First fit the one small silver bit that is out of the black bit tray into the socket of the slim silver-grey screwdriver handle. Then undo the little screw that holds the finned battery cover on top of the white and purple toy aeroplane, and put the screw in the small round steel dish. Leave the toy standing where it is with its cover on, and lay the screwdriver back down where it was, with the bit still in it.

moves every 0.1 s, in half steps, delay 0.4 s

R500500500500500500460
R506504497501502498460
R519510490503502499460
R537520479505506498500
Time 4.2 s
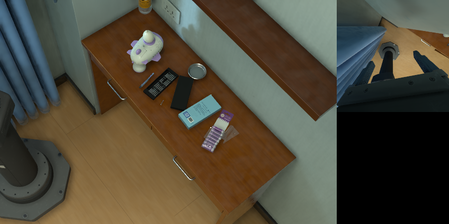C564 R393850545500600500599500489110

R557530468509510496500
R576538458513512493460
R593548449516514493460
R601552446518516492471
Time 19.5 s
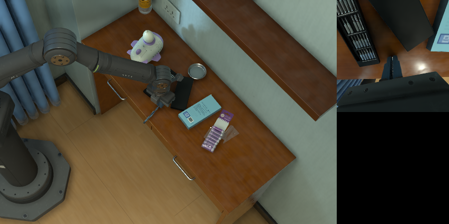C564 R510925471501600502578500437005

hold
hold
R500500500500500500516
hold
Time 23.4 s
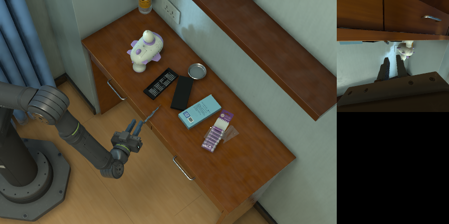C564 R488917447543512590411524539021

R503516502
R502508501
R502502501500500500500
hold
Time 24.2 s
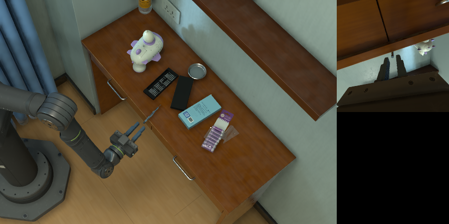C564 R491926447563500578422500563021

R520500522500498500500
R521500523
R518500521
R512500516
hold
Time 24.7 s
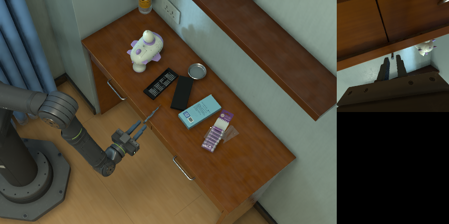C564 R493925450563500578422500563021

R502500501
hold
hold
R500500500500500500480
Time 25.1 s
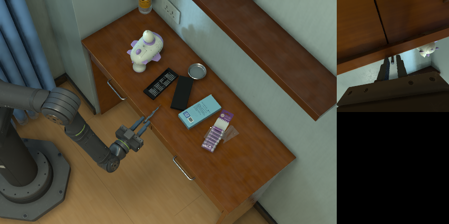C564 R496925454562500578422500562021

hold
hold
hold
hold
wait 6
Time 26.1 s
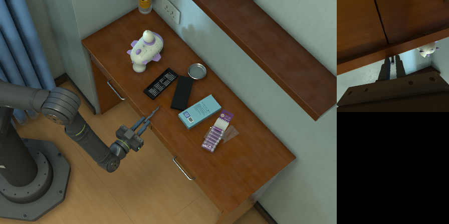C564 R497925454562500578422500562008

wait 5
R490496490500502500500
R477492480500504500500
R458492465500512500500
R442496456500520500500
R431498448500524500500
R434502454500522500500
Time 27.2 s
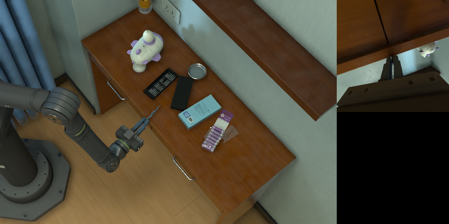C564 R496925453563500578422500563007

R454518468500516500500
R479534484500510500500
R500528500
R511512509
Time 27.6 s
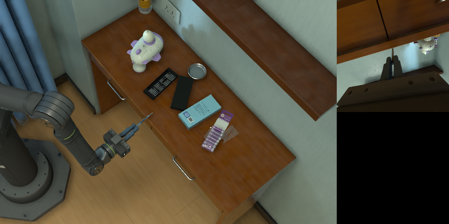C564 R484924444572500569431500572007

R513502510
R508502507
R506500506
R504500505
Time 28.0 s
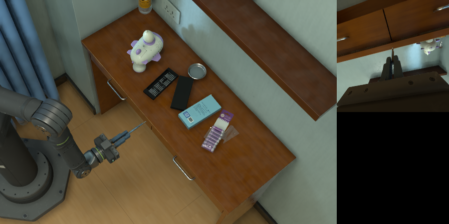C564 R478929440578500563437500578007

hold
R505500503
hold
hold
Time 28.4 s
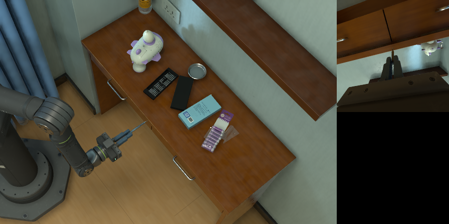C564 R480929441578500563437500578007

R502500501
R497500498
R489498491
R483494486502498501500
R489480483504490505500
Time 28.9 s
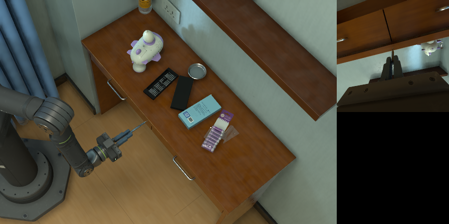C564 R480929441578500563437500578007

R502462480508480507500
R515446481509468512500
R525438484513458518500
R534432496510446528500
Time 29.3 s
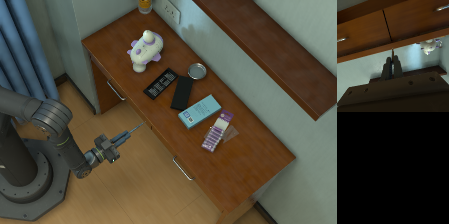C564 R478929439577500564436499577007

R543432510505436537500
R546436528497436542500
R547440542488442546500
R549438557476446546500
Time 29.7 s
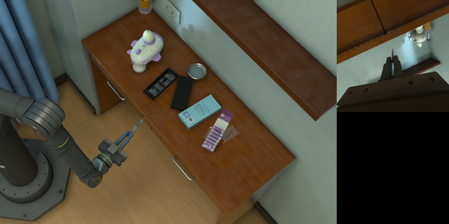C564 R482917436558502582419485557007

R546436562467452543500
R541434571459460541500
R537430578451466539500
R530430585443474532500
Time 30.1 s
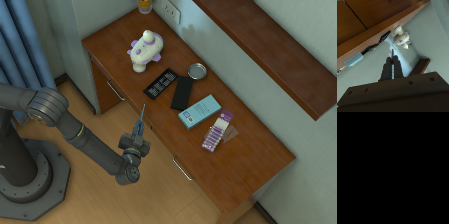C564 R492903443512519598411459519007

R526430590438480525500
R516432591437490518500
R507432598434498511500
R497440601433506502500
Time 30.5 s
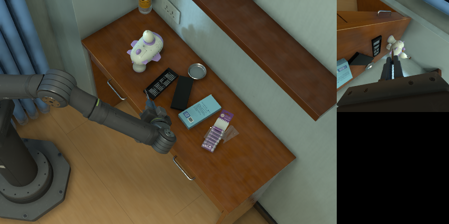C564 R500888458475548584422438512007

R490450604433512493500
R479464603437518481500
R471476605443524475500
R469484597454526472500
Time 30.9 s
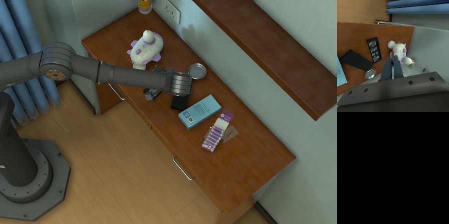C564 R503874479464578551428441538007

R471492594464524471500
R475494587475518475500
R481498576485514482500
R487504561492508489500
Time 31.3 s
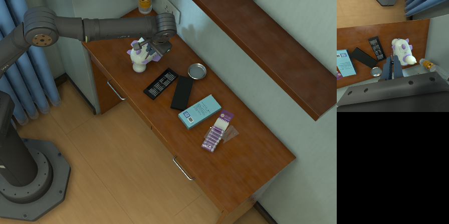C564 R498867501481597516431475568007

R493510546496504495500
R497516526
R499522511
R499520502
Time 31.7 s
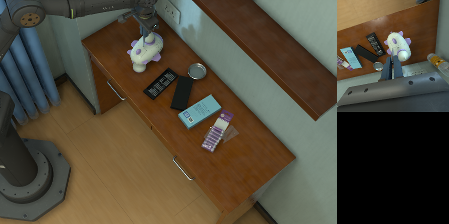C564 R492866519499600501438499579007

R499514502
R500512500
R502512501
R500508500
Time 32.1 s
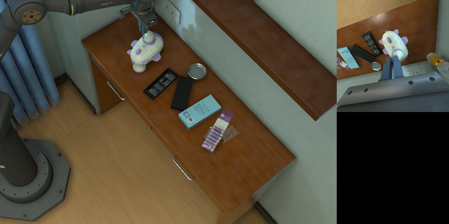C564 R492870524500600500439500579007

hold
hold
hold
hold
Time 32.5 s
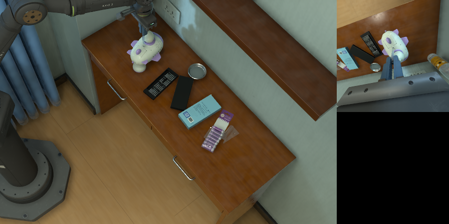C564 R492872524500600500439500579007

R502500501500476500500
R503500504500456500500
R503500504500466500500
hold
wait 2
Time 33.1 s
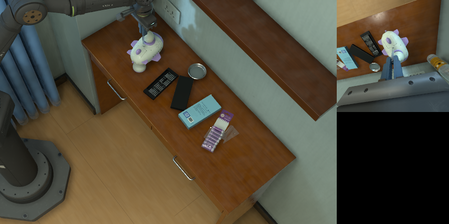C564 R492872524500600500434500575007

hold
R500502500500500500507
R500506500
R500508500
R500506500
hold
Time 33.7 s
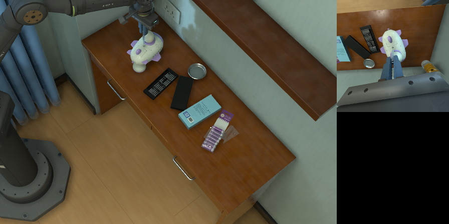C564 R492872524500600500424500565007

hold
hold
R498502499
hold
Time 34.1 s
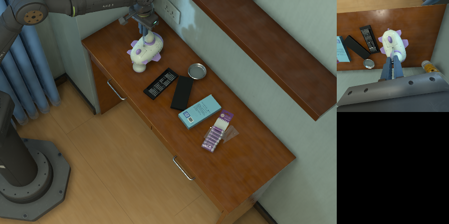C564 R492873524500600500424500565008

R497502496
hold
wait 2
R501502503
hold
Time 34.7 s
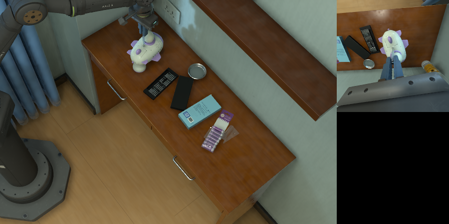C564 R492873524500600500424500565008

hold
hold
R500502500502492501490
R500502500502478501500
R500502500500446500500
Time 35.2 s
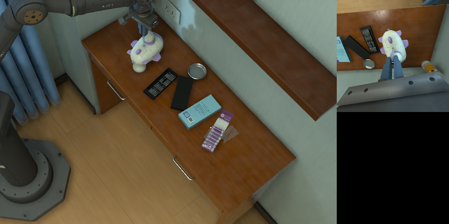C564 R492873524500600500424500565008

R500502500500414500500
R500502500500398500500
R500502500500396500500
R500502500500394500500
R500502500500394500500
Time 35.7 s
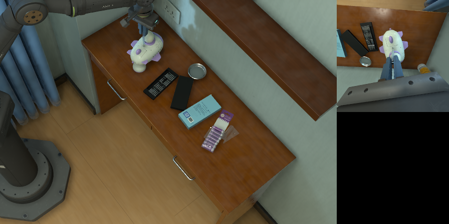C564 R492873524500600500412500548008

R500502500500396500500
R500502500500394500500
R500502500499396502500
R500502500499396502500
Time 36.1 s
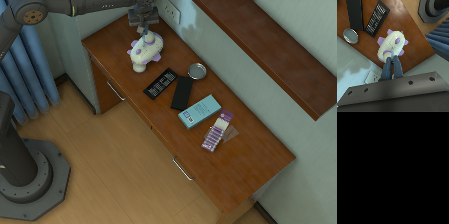C564 R492873524500600500404500473007

R500502500500394500500
R500502500500396500500
R500502500500394500500
R500502500500394500500
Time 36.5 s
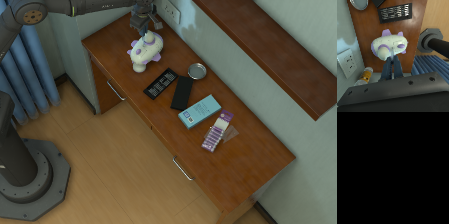C564 R492873524500600500450500413007

R500502500500396500500
R500502500499394502500
R500502500499396502500
R500502500500396500500
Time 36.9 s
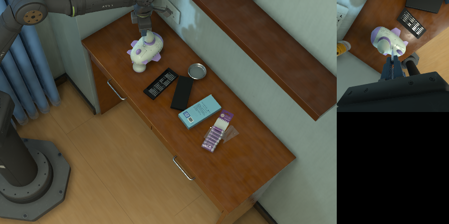C564 R492873524500600500527500404007

R500502500500394500500
R500502500500396500500
R500502500500394500500
R500502500500396500500
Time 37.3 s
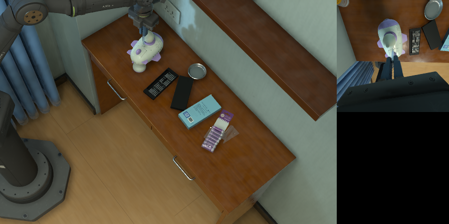C564 R492873524500600500587500451007

R500502500500394500500
R500502500500400500500
R500502500500438500500
hold
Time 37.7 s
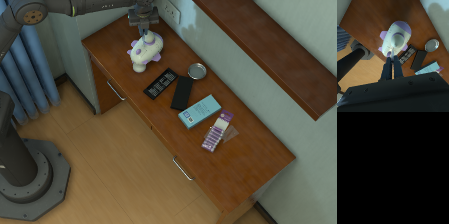C564 R492873524500600500597500526007

hold
hold
R500498500
R500494500500508500500
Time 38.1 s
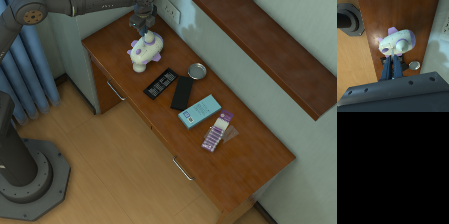C564 R492873524500600500560500580007

R502494501500544500500
R502496501500584500500
R500498500500604500500
R500498500500606500500
R500500500500606500500
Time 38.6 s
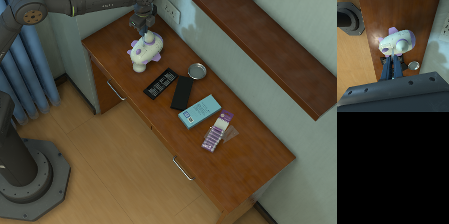C564 R492873524500600500564500577007

R500500500500608500500
R500500500500608500500
R500500500500606500500
R500500500500606500500
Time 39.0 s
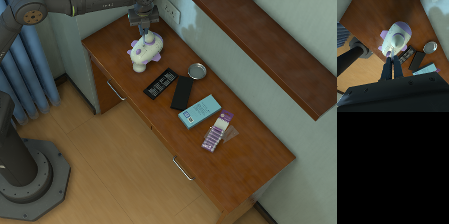C564 R492873524500600500599500513007

R500500500500606500500
R500500500500608500500
R500500500500608500500
R500500500500606500500
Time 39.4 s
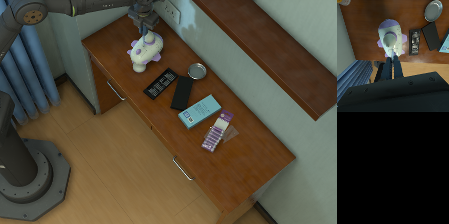C564 R492873524500600500578500438007

R500500500500606500500
R500500500500608500500
R500500500500606500500
R500500500500606500500
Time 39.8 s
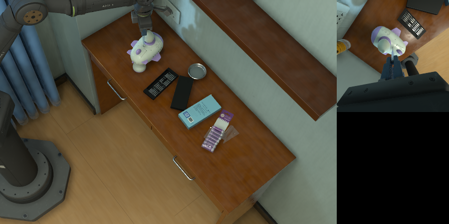C564 R492873524500600500510500401007

R500500500500608500500
R500500500500608500500
R500500500498606499500
R500500500498608499500
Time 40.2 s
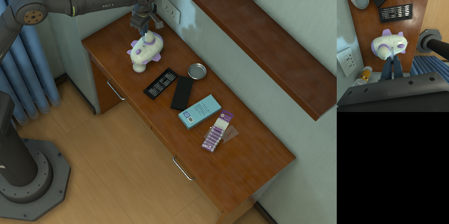C564 R492873524500600500436500423007

R500500500500606500500
R500500500500606500500
R500498500500600500500
R499500502500562500500
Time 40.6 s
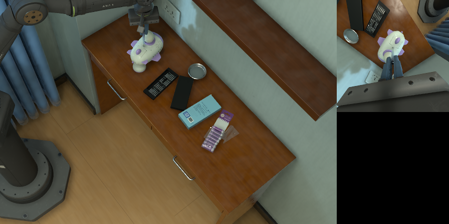C564 R492873524500600500400500492007

R500500500500522500500
hold
hold
hold
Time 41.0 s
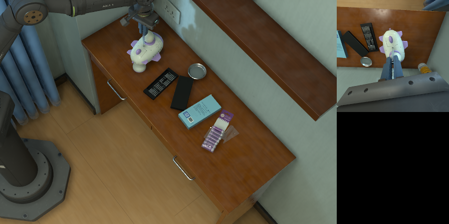C564 R492872524500600500421500561007

hold
R501500498500502500500
hold
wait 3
R499500502
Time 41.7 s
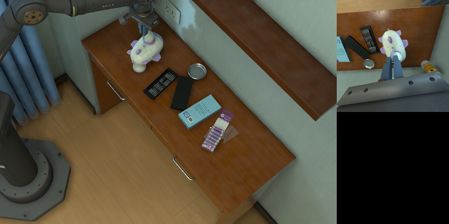C564 R492873524500600500424500565007

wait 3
R500502500
R500506500
R500506500
R500506500500498500500
R500504500500492500500
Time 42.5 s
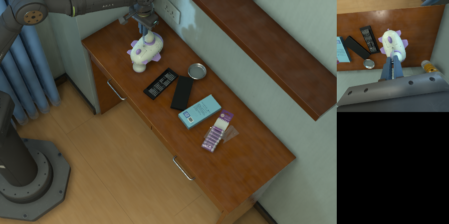C564 R492873524500600500424500565007

R500504500500480500500
R500504500500446500500
R500504500500412500500
R500504500500398500500
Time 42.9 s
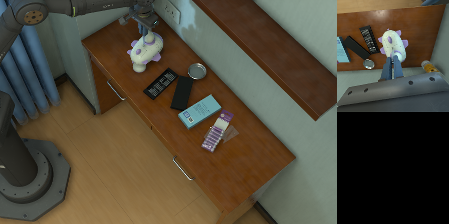C564 R492873524500600500424500565007

R500504500500394500500
R500504500500396500500
R500504500500394500500
R500504500500394500500
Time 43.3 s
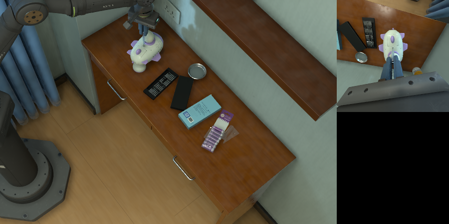C564 R492873524500600500405500532007

R500504500500394500500
R500504500500396500500
R498504499499396502500
R498504499499396502500
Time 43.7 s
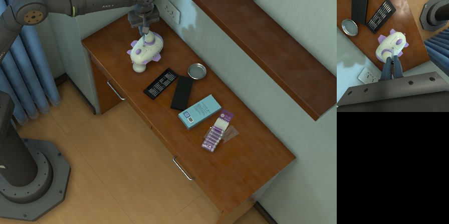C564 R492873524500600500410500456007

R500504500500396500500
R500504500500396500500
R500504500500392500500
R500504500499394502500
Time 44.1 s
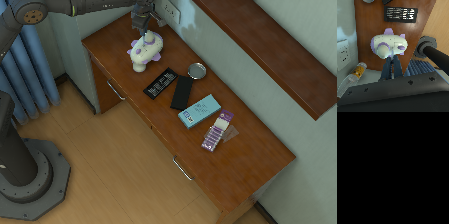C564 R492873524500600500469500405007

R500504500499394502500
R500504500500396500500
R500504500500396500500
R500504500500394500500
